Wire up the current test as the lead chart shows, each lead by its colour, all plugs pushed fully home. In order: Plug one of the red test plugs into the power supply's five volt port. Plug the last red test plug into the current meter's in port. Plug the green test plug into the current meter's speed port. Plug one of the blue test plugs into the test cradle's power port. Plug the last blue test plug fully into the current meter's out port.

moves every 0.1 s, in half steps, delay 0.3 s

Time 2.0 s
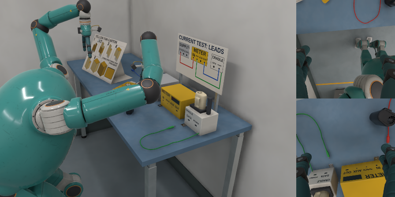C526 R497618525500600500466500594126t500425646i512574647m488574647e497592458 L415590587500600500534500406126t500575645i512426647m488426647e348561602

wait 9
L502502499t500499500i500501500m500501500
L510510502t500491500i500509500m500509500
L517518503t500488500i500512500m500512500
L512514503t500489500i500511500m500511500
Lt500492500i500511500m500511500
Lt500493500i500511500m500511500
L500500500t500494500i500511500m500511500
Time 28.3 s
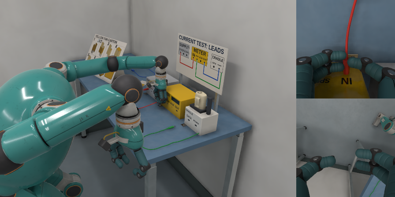C526 R486615380500600500429500570032t500474630i512524631m488524631e420584359 L513657566497600499457500590002t500512629i512493631m488491631e446610595

L503500503
hold
hold
hold
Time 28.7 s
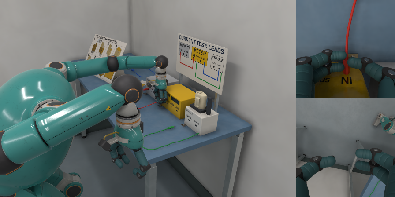C526 R486615380500600500429500570032t500474630i512524631m488524631e420584359 L513657566498600499457500590002t500512630i512493631m488491631e446610594

Lt500482487i500514490m500516490
Lt500492494i500504495m500506495
Lt500505499i500492499m500493499
Lt500509500i500487500m500489500
L503500501t500511501i500486500m500488500
Lt500507501i500492501m500492501
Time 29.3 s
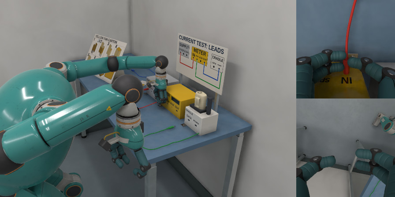C526 R486615380500600500429500570032t500474630i512524631m488524631e420584359 L513657566498600499457500590003t500512629i512492630m488491630e446610595

Lt500502500m500497500
hold
Lm500501500
hold
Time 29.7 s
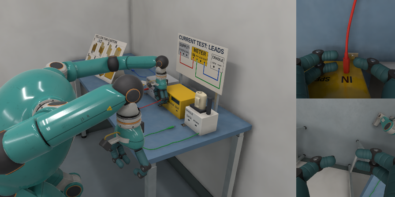C526 R486615380499600500429500570032t500474630i512524631m488524631e420584359 L514657566498600499457500590025t500522629i512480630m488479630e446610595

L500490500
L497472499
L486456493
L465450481501500497500
L462456460e487476515
L477468436501498497500e505470491
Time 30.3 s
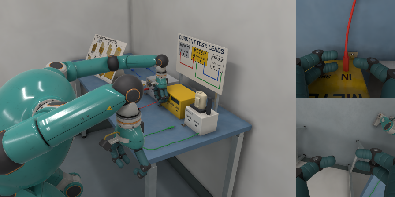C526 R486615380499600500429500570032t500474630i512524631m488524631e420584359 L514654566498600499457500590024t500521629i512479631m488480630e446609594

L501484416e526470461
L523496406500496500500e539482440
L532506406e545494426
L534506405500496500500
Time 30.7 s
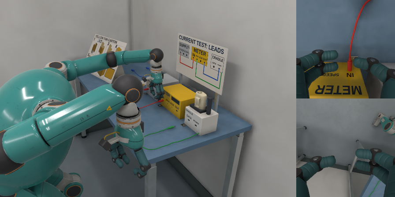C526 R486615380500600500429500570032t500474630i512524631m488524631e420584359 L507645558500600500456500590024t500521629i512480631m488480630e445603596

L534504405
L534508405500498500500
L533514408500496500500
L533522408499496498500
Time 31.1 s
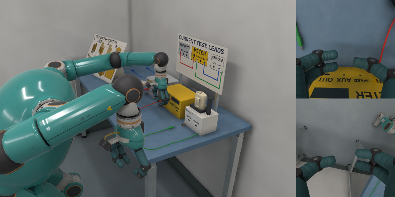C526 R486615380499600500429500570032t500474630i512524631m488524631e420584359 L513645538500600500454500589024t500521629i512480631m488480630e454601581

L528532421499496498500
L521538440
L512532464
L504516485
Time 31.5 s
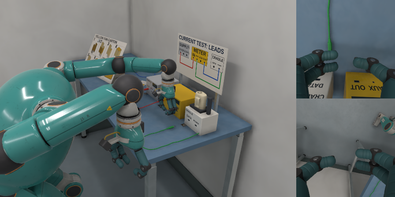C526 R486615380499600500429500570032t500474630i512524631m488524631e420584359 L521648517499600500451500587024t500521629i512480631m488480630e461602560

hold
hold
hold
L501518502
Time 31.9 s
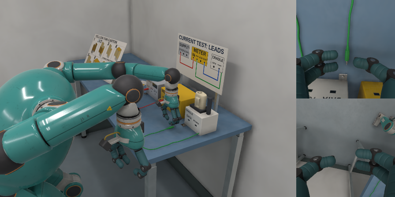C526 R486615380499600500429500570032t500474630i512524631m488524631e420584359 L524654508500600500450500587024t500521629i512480631m488480630e462604550

L500536504
L500542504
L499536503e501514506
L500532500e498512505
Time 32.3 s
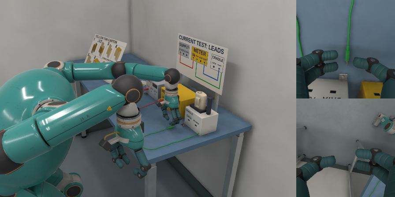C526 R486615380500600500429500570032t500474630i512524631m488524631e420584359 L524656509500600500451500587024t500521629i512480631m488480630e462605551

L500528500e499512503
L500520500
hold
hold
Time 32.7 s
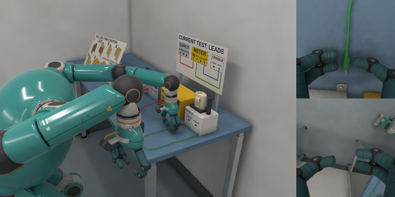C526 R486615380499600500429500570032t500474630i512524631m488524631e420584359 L524664509500600500451500587024t500521629i512480631m488480630e462609552

Lt500496500i500505500m500504500
hold
Lm500505500
Lt500497500i500504500m500504500
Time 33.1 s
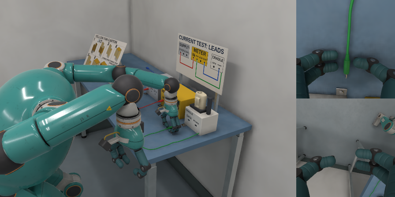C526 R486615380500600500429500570032t500474630i512524631m488524631e420584359 L524666509500600500451500587024t500521629i512480630m488480630e462610552

Li500504501m500504501
Lt500497501i500504501m500504501
Lt500497500i500505500m500504500
Lt500496500i500505500m500505500
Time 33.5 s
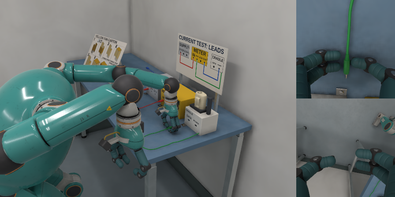C526 R486615380500600500429500570032t500474630i512524631m488524631e420584359 L524666509500600500451500587015t500517629i512485630m488485630e462610552

Lt500501500i500505500m500505500
Li500505500m500505500
Li500505500m500499500
L499502503t500499500i500499500m500501500
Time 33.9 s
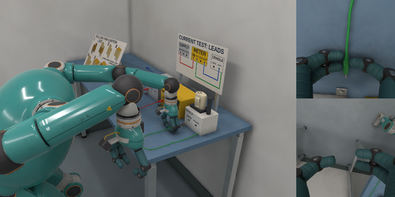C526 R486615380500600500429500570032t500474630i512524631m488524631e420584359 L524666509500600500451501587008t500514629i512490630m488489630e462610552

L499498503t500492496i500504497m500505497
L499496503t500484491i500510494m500512494
L501492502t500480487i500516490m500516490
L500486500m500516490
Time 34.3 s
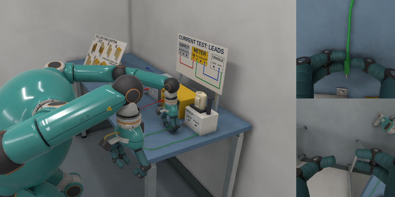C526 R486615380499600500429500570032t500474630i512524631m488524631e420584359 L524666509500600500451500587007t500515629i512492630m488490630e462610552

L500480500t500482488
L500472500i500515490m500517490
L500466500t500482487
L500460500i500516490
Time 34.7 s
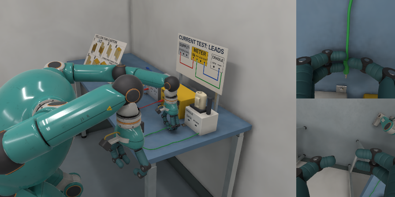C526 R486615380499600500429500570032t500474630i512524631m488524631e420584359 L524664509500600500451500587002t500512628i512494630m488492630e462609552

L500468500
L500484500
hold
hold
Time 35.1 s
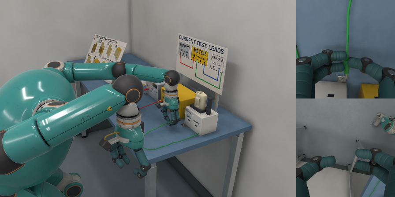C526 R486615380499600500429500570032t500474630i512524631m488524631e420584359 L524656509500600500450500587002t500512629i512494630m488492630e462605552

L490480518
L481462540500502500500
L471460566500504500500
L461470584e479484598
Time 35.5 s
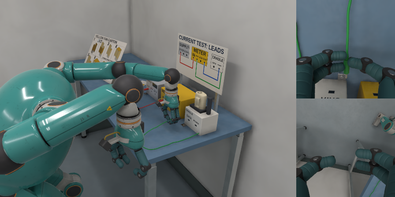C526 R486615380499600500429500570032t500474630i512524631m488524631e420584359 L523655510500600500451500587002t500512629i512494630m488492630e462604551

L459482592501502502500e470492602
L457494593503504503500e467502592
L457512593510504508500e470508573
L460526586519504513500e478496548
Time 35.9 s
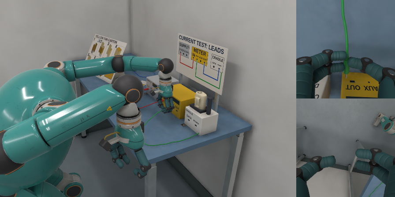C526 R486615380500600500429500570032t500474630i512524631m488524631e420584359 L516647525501600500452500588002t500512629i512494630m488492630e459601568

L482536572522504514500e490488518
L508538556521502512500e506496489
L527532540515500509500e514506474
L534524526e514506474
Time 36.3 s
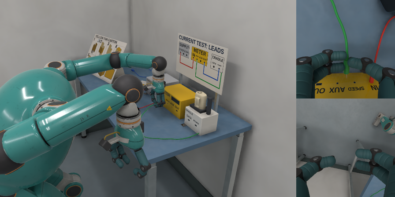C526 R486615380499600500429500570032t500474630i512524631m488524631e420584359 L507650544495599510455489589002t500512629i512494630m488492630e453601584

L524512513e507504486
hold
hold
hold
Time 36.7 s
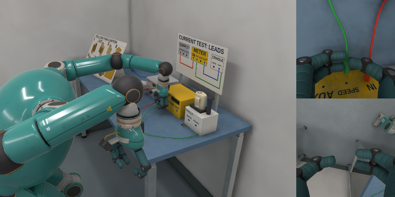C526 R486615380499600500429500570032t500474630i512524631m488524631e420584359 L513656552489598518457479588002t500512629i512494630m488492630e455601580

L507500506
L513500509
L512500508499500503500
L509500505
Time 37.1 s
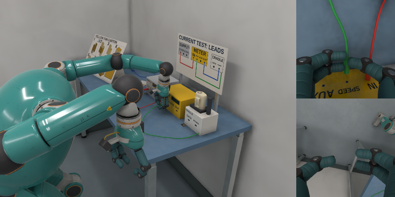C526 R486615380499600500429500570032t500474630i512524631m488524631e420584359 L513657552490598518457479588002t500512629i512494630m488492630e455602580

L505502502
L505502502
L506502504
L509500505
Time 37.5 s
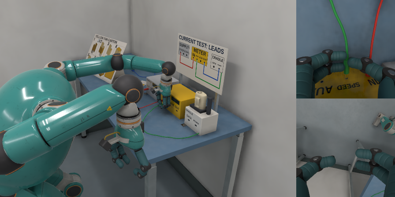C526 R486615380499600500429500570032t500474630i512524631m488524631e420584359 L515657554488598517457479588002t500512629i512494630m488492630e456602578

L511498506
L514498507
hold
Lt500481486i500516490m500517489
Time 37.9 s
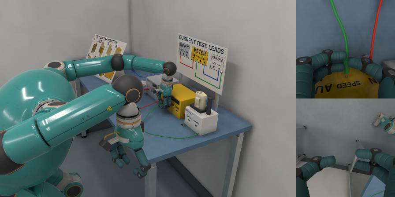C526 R486615380500600500429500570032t500474630i512524631m488524631e420584359 L517657555488598517457479588002t500512629i512494630m488492630e456602577

hold
hold
L509498505
L514498507
L518498510
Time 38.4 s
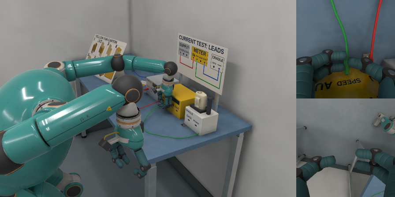C526 R486615380500600500429500570032t500474630i512524631m488524631e420584359 L518657555488598517457479588002t500512629i512494630m488492631e457602576

L518498510
L512498508501500497500
hold
L507500506
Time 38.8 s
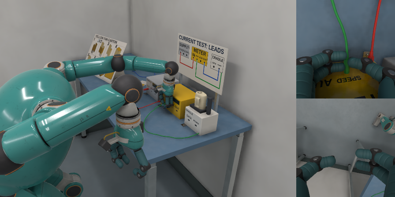C526 R486615380500600500429500570032t500474630i512524631m488524631e420584359 L519657556488598517457479588001t500512629i512494630m488493631e457602574

L503500503
L503498501
hold
hold
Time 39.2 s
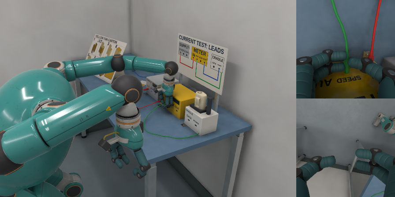C526 R486615380500600500429500570032t500474630i512524631m488524631e420584359 L519657556489598518457479588001t500512629i512494630m488492631e457602575

Lm500517489
Lt500487491i500509494m500510493
Lt500500498i500495498m500496498
Lt500510500i500485500m500486499
L503500501t500513502i500483501m500485500
Lt500513502
Lt500505501i500494501m500495501
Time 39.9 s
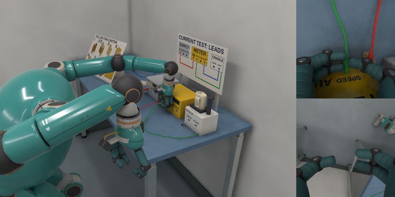C526 R486615380500600500429500570032t500474630i512524631m488524631e420584359 L519657556489598518457479588004t500513629i512492629m488490630e457602575

Lt500501499
Lt500499499
hold
Lt500499500
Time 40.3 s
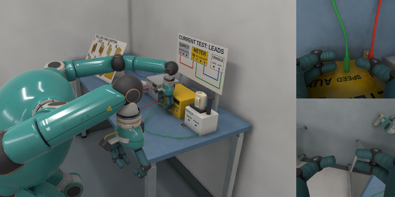C526 R486615380499600500429500570032t500474630i512524631m488524631e420584359 L519657556489598518457479588030t500525630i512477631m488477631e457602575

hold
L500496500
L498478496497500499500
L493458490494500496500
L472450482485500491500
L450450472475498485500
L436450461478488486500e457482575
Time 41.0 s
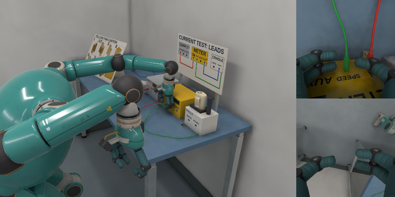C526 R486615380499600500429500570032t500474630i512524631m488524631e420584359 L519655556489598517457480588029t500524629i512477631m488477631e457601575

L429450447484478490500e471480546
L430452433491472495500e483476521
L430456429496468500500
L431456426499464503500
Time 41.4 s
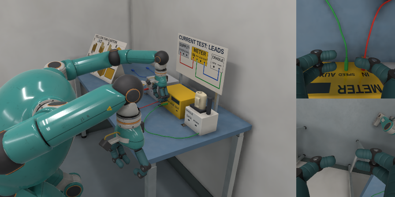C526 R486615380500600500429500570032t500474630i512524631m488524631e420584359 L510644550499600504452496588029t500524629i512477631m488477631e450598588

L431458426499464503500e504464480
L430456424498464501500e497442479
L428456425498464501500e498440472
L429458427499464503500
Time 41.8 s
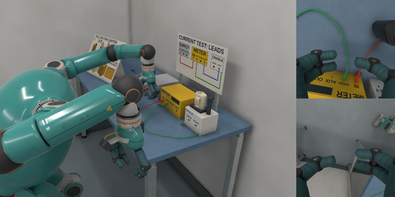C526 R486615380499600500429500570032t500474630i512524631m488524631e420584359 L495634534501600500433500575029t500524629i512477631m488477631e448592590

L433458430501466502500
L444464440500472500500
L457472454498478501500
L478486475498486501500
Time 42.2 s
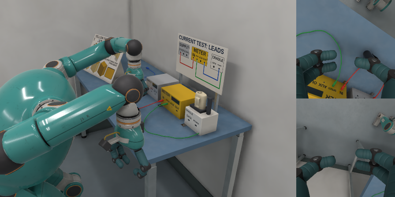C526 R486615380499600500429500570032t500474630i512524631m488524631e420584359 L480625518501600500416501554029t500524629i512477631m488477631e448581584

L494496492
hold
hold
hold
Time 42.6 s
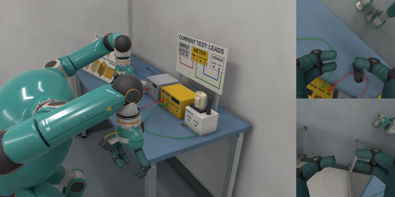C526 R486615380499600500429500570032t500474630i512524631m488524631e420584359 L471619508501600500408501540029t500524629i512477631m488477631e449575578

B502502503
B505505509
B508509517
B511513524
B515517530
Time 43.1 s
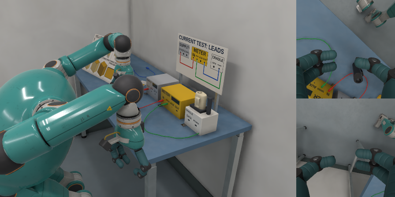C526 R486615380500600500429500570032t500474630i512524631m488524631e421584359 L471619508501600500408501539029t500524629i512477631m488477631e449575578

B518520535
B520524541
B522527547
B525530552
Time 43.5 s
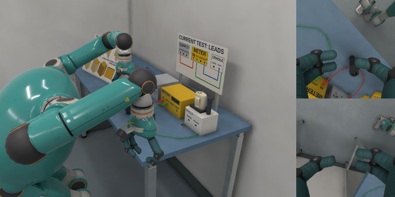C526 R495615394500600500424500565032t500474630i512524631m488524631e431584369 L471619521501600500406501533029t500524629i512477631m488477631e445575590

L499500503 B527532556
B528534560
B529536563
B531538566
